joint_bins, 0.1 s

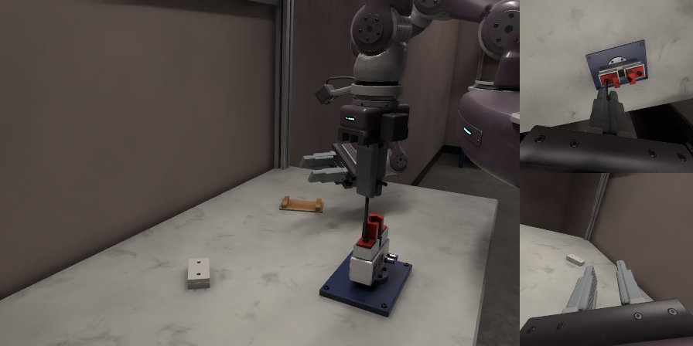R joints 24 64 48 89 -73 -99 130, 413 -115 136, 68 73 4, 61 -60 51, 32. L joints -22 14 25 134 1 8 164, 277 100 181, -1 0 -100, -60 -80 0, 4. Torso joints 849. Base. Camera 238 702 378, 32 -90 -29, -94 -33 0

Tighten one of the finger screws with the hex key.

128 128 128 128 128 128 128 86 128 129 129 128 128 126 128 0 128 128 128 128
